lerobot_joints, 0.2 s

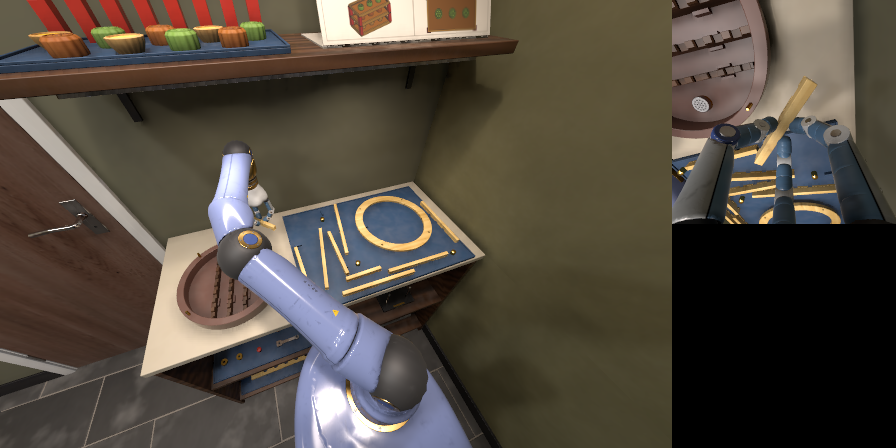R joints -46 68 -77 56 64 92 39, 629 190 965, 0 0 -100, 69 -73 0, 16, tips 0 -17 146, 13 8 146, -13 8 146. Torso joints 507. Base. Camera 16 124 1531, 65 -23 -73, -33 -94 0
{"j1.pos": -45.8, "j2.pos": 67.6, "j3.pos": -76.9, "j4.pos": 55.6, "j5.pos": 64.4, "j6.pos": 92.4, "j7.pos": 38.8, "grip.pos": 11, "thumb_x.pos": 0.0, "thumb_y.pos": -16.9, "thumb_z.pos": 146.3, "index_x.pos": 12.7, "index_y.pos": 7.6, "index_z.pos": 146.1, "middle_x.pos": -13.3, "middle_y.pos": 8.0, "middle_z.pos": 145.7, "t1.pos": 506.9, "forward.pos": 0.0, "left.pos": 0.0, "turn_left.pos": 0.0}

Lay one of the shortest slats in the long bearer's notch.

{"j1.pos": -47.6, "j2.pos": 67.3, "j3.pos": -75.3, "j4.pos": 54.1, "j5.pos": 63.3, "j6.pos": 92.1, "j7.pos": 33.0, "grip.pos": 0, "thumb_x.pos": 0.0, "thumb_y.pos": -13.0, "thumb_z.pos": 144.6, "index_x.pos": 12.5, "index_y.pos": 4.9, "index_z.pos": 145.7, "middle_x.pos": -12.5, "middle_y.pos": 5.3, "middle_z.pos": 144.9, "t1.pos": 506.8, "forward.pos": -0.1, "left.pos": 0.2, "turn_left.pos": 0.0}
